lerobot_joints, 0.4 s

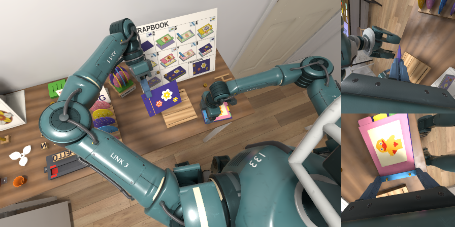R joints 88 10 -106 100 -95 75 -1, 374 27 885, 0 0 -100, -100 -3 0, 93. L joints 114 48 -117 81 -44 110 -39, 407 285 1085, -58 -20 -79, 74 26 -61, 2. Torso joints 416. Base. Camera 125 271 1596, 35 -10 -93, -17 -98 4
{"right_j1.pos": 87.9, "right_j2.pos": 9.6, "right_j3.pos": -105.6, "right_j4.pos": 99.5, "right_j5.pos": -94.7, "right_j6.pos": 74.8, "right_j7.pos": -0.9, "right_grip.pos": 85, "left_j1.pos": 114.4, "left_j2.pos": 48.2, "left_j3.pos": -117.4, "left_j4.pos": 80.6, "left_j5.pos": -44.4, "left_j6.pos": 110.0, "left_j7.pos": -39.4, "left_grip.pos": 2, "t1.pos": 415.8, "forward.pos": 0.0, "left.pos": 0.0, "turn_left.pos": 0.0}

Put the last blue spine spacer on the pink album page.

{"right_j1.pos": 87.6, "right_j2.pos": 9.4, "right_j3.pos": -105.8, "right_j4.pos": 99.3, "right_j5.pos": -95.3, "right_j6.pos": 74.6, "right_j7.pos": -0.4, "right_grip.pos": 73, "left_j1.pos": 114.3, "left_j2.pos": 48.1, "left_j3.pos": -117.4, "left_j4.pos": 80.5, "left_j5.pos": -44.3, "left_j6.pos": 110.0, "left_j7.pos": -39.4, "left_grip.pos": 0, "t1.pos": 415.8, "forward.pos": 0.0, "left.pos": 0.0, "turn_left.pos": 0.0}
